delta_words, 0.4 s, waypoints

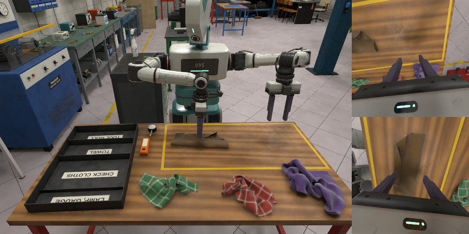R 102 626 874, 0 100 -1, -9 -1 -100, 93. L 446 534 826, 0 99 -14, 100 0 -1, 60. Base. Camera 1535, -1 53 85, 100 2 0

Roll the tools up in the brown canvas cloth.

R right 2 down 36 near 5 tipnear 3 close 16 L up 1 tipaway 0 B500500500
